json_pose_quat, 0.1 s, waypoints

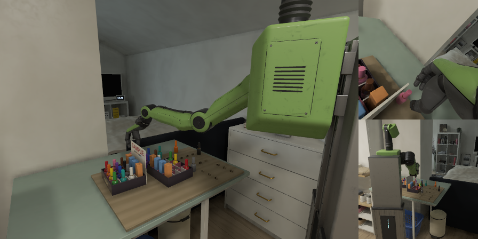R 732 -171 946, 1 2 -100, 100 -6 0, 31, tips 15 24 124, 24 70 125, 6 70 125, -10 40 66. Base. Camera 41 558 1310, 48 -85 -22, -87 -49 0
{"arm": {"position": [0.732, -0.171, 0.946], "rotation": [0.004, -0.728, -0.686, -0.007], "gripper": 0.031, "thumb": [0.015, 0.024, 0.124], "index": [0.024, 0.070, 0.125], "middle": [0.006, 0.070, 0.125], "ring": [-0.010, 0.040, 0.066]}, "base": [0.000, 0.000, 0.000]}

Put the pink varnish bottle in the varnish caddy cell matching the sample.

{"arm": {"position": [0.739, -0.168, 0.943], "rotation": [0.001, -0.723, -0.691, -0.006], "ring": [-0.010, 0.040, 0.065]}}
